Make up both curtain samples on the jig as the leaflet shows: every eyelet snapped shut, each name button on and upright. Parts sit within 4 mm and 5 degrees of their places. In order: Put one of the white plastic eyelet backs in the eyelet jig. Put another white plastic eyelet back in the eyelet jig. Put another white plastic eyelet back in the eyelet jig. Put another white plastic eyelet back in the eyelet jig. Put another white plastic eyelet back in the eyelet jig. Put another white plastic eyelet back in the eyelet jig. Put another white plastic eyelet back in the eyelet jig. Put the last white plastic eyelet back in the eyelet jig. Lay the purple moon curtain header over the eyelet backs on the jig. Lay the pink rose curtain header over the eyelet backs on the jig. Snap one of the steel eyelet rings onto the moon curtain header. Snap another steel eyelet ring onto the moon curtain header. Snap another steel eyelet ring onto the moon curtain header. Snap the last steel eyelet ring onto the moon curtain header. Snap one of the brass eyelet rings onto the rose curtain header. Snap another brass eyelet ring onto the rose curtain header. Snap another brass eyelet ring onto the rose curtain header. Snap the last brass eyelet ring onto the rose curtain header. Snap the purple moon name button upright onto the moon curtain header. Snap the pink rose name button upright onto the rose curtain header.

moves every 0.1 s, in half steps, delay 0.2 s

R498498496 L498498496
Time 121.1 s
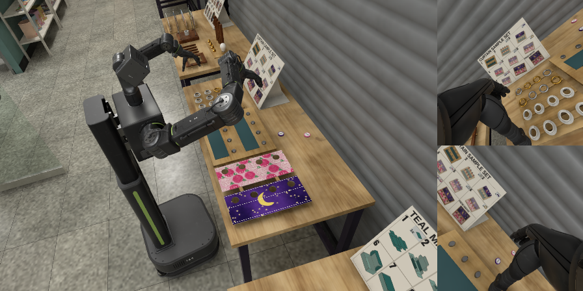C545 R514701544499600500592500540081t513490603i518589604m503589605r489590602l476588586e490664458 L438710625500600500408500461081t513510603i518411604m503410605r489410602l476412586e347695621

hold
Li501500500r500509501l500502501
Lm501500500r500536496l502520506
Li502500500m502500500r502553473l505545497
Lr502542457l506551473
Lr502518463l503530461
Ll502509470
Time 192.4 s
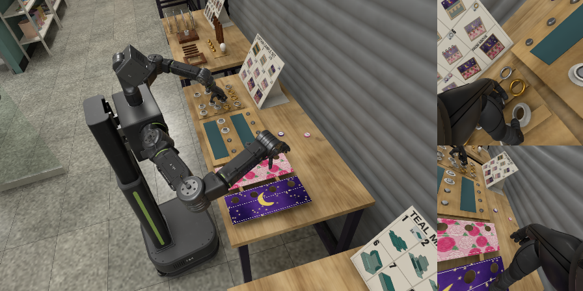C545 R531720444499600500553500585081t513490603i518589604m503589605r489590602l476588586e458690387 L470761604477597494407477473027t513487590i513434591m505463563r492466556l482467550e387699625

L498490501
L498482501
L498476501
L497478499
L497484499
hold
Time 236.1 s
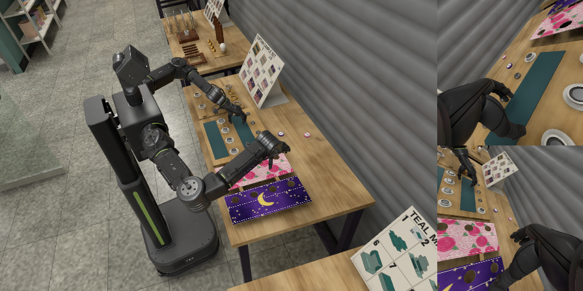C545 R531720444499600500553500585081t513490603i518589604m503589605r489590602l476588586e458690387 L494758554503600500401503514055t513494604i520427606m505427606r492466556l482467550e421701611

L405500601501492502500
L406500602501492502500
L406498602501494502500
L407498601501492502500
L406498600500492500500
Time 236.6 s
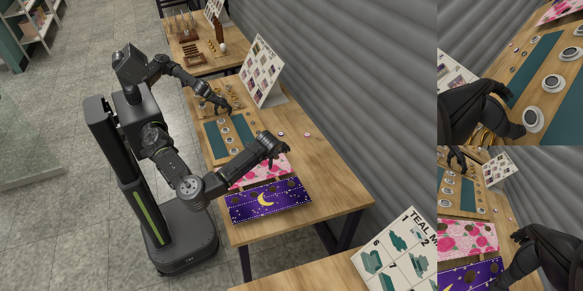C545 R531720444499600500553500585081t513490603i518589604m503589605r489590602l476588586e458688387 L475758574503600499400503508055t513494604i520427606m505427606r492466556l482467550e397699623

L405500601500492500500
L402502600498492501500
L402502600501492502500
L410504593501492502500
L422508581501494502500
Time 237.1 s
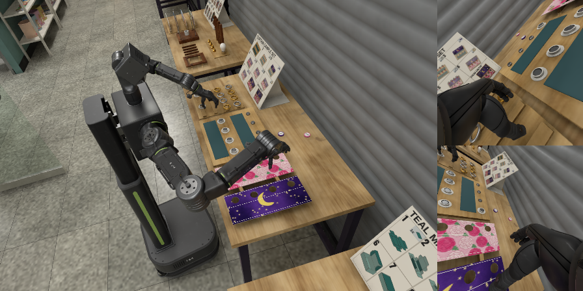C545 R531720444499600500553500585081t513490603i518589604m503589605r489590602l476588586e458688387 L457758595503600499400503503055t513494604i520427606m505427606r492466556l482467550e368696626

L445518561e437500480
L469530537
L486536518500498500500
L496532506
L496526502
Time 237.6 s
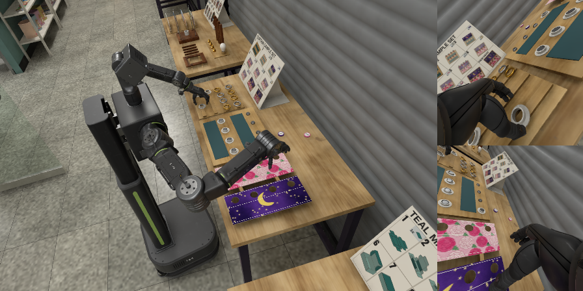C545 R531720444499600500553500585081t513490603i518589604m503589605r489590602l476588586e458689387 L444762608502600500400502500055t513494604i520427606m505427606r492466556l482467550e350694622

L497520499
L497516499
L500512500
L500508500
L500504500
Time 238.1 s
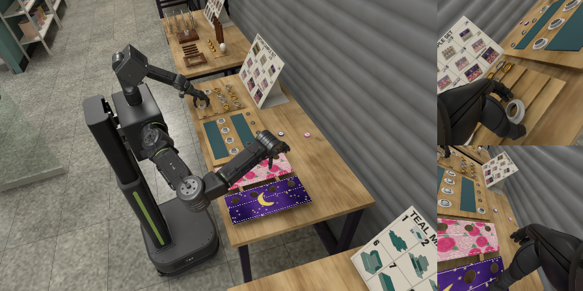C545 R531720444499600500553500585081t513490603i518589604m503589605r489590602l476588586e458689387 L444767609502600499400502499055t513494604i520427606m505427606r492466556l482467550e352695622

hold
L498500501
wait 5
L499500498
hold
hold
hold
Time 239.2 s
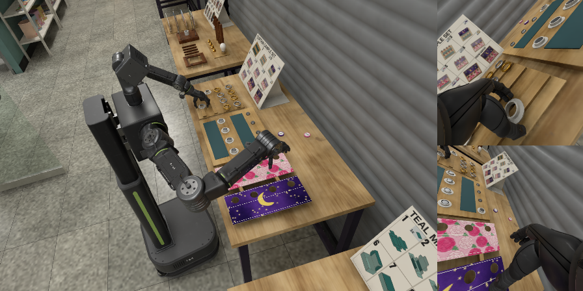C545 R531720444499600500553500585081t513490603i518589604m503589605r489590602l476588586e458689387 L444768609502600500400502499055t513494604i520427606m505427606r492466556l482467550e352695622

Lt500497500i500501500m500503500
Lt500495500i500503500m500505500
Lt500495500m500505500
Lt500496500i500504500m500504500
Lt500499500i500500499m500501500
Lt500497500i500501500m500502499r500500499l500500499
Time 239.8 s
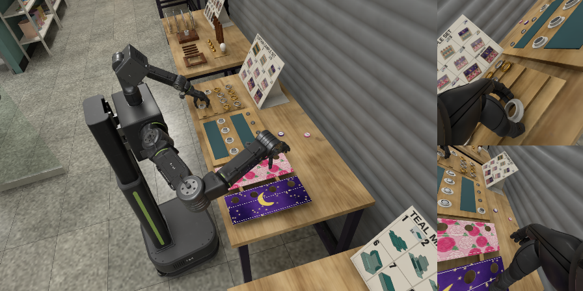C545 R531720444499600500553500585081t513490603i518589604m503589605r489590602l476588586e458689387 L444768609502600500400502499047t513490604i520430606m505431606r492466556l482467550e352695622

Li500501500m500502499r500500498l501500498
hold
Lt500497500m500502500r500500498l500499498
hold
Li500501500
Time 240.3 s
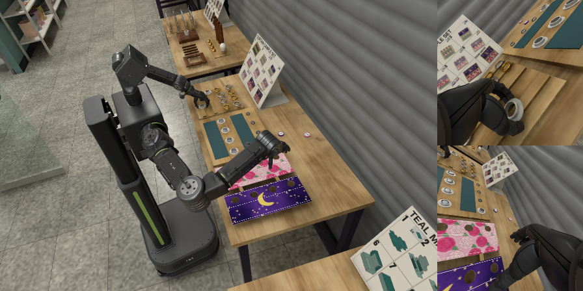C545 R531720444499600500553500585081t513490603i518589604m503589605r489590602l476588586e458689387 L444768609502600500400502499043t513488605i520432605m505433605r492466554l482467549e352695622

Lm500503500
hold
L499498498
L499496498
L499490498
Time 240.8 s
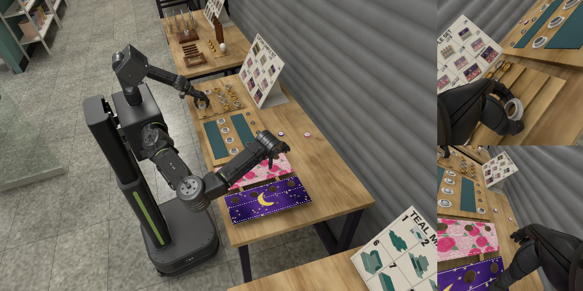C545 R531720444499600500553500585081t513490603i518589604m503589605r489590602l476588586e458689387 L444768609502600500400502499042t513488605i520433605m505434606r492466553l482466548e352695622

L498486501
L498476501
L497466499
L508464489500502500500
L530470470500504500500
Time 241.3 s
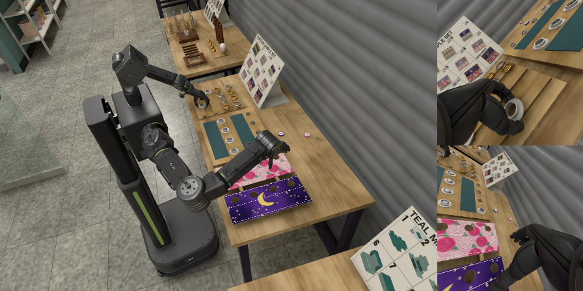C545 R531720444499600500553500585081t513490603i518589604m503589605r489590602l476588586e458689387 L445766609503600500400503499042t513488605i520433605m505434606r492466553l482466547e352695622

L553480449500506500500t499498500e563502518
L573488431500506500500
L584494421500508500500e613506522
L589498418500508500500
L589500418500508500500
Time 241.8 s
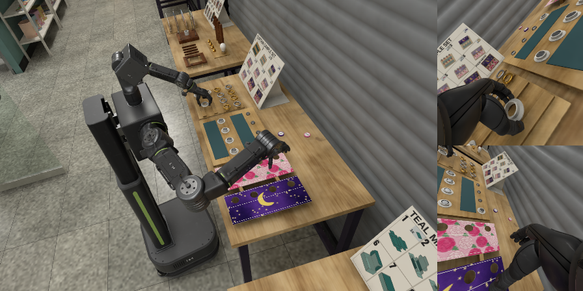C545 R531720444499600500553500585081t513490603i518589604m503589605r489590602l476588586e458689387 L451761602502600500400502502042t513488605i520433605m505434606r492466553l482466547e359695624

L587500419499508498500
L586498417499508498500t500497500
L586494417499508498500e624506484
L588494416501508497500
L588494416501510497500t500498500l501500501
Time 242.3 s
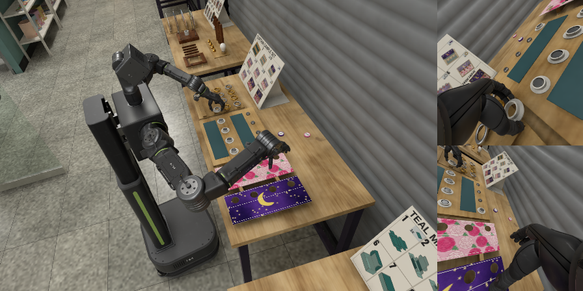C545 R531720444499600500553500585081t513490603i518589604m503589605r489590602l476588586e458689387 L470761586502600499400502507042t512488605i520433605m505434606r492466553l482466547e383698626

L587498415501510497500r500500501
L587500415500508500500m500502500
L589500414500508500500
L592498415499508498500e609506437
L592498415499508498500m500502499
